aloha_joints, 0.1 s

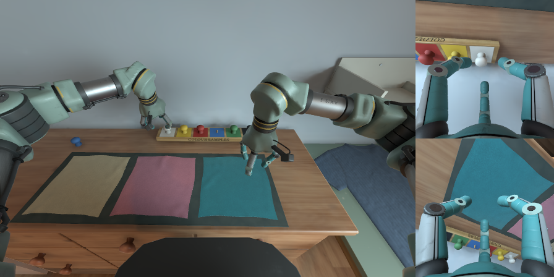R joints 93 36 -83 114 -125 120 128, 443 -145 1000, 0 0 -100, 1 100 0, 53, tips 0 -35 146, 30 17 146, -30 17 146. L joints 98 32 -96 81 -128 90 147, 663 202 1001, 38 2 -93, -51 84 -19, 53, tips 0 35 147, 30 -17 147, -30 -17 146. Torso joints 359. Base. Head 0 41. Camera 111 0 1402, 75 0 -66, 0 -100 0
[1.704, 0.563, -1.672, 1.418, -2.232, 1.573, 2.573, 0.38, 0.000, 0.035, 0.147, 0.030, -0.017, 0.147, -0.030, -0.017, 0.146, 1.621, 0.632, -1.451, 1.993, -2.188, 2.086, 2.238, 0.37, 0.000, -0.035, 0.146, 0.030, 0.017, 0.146, -0.030, 0.017, 0.146, 0.359, 0.000, 0.000, 0.000, 0.000, 0.720]

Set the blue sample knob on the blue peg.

[1.726, 0.682, -1.707, 1.457, -2.212, 1.564, 2.572, 0.37, 0.000, 0.035, 0.147, 0.029, -0.017, 0.147, -0.031, -0.017, 0.146, 1.622, 0.632, -1.452, 1.992, -2.188, 2.087, 2.237, 0.37, 0.000, -0.035, 0.146, 0.030, 0.017, 0.146, -0.030, 0.017, 0.146, 0.359, 0.000, 0.000, 0.000, 0.001, 0.721]
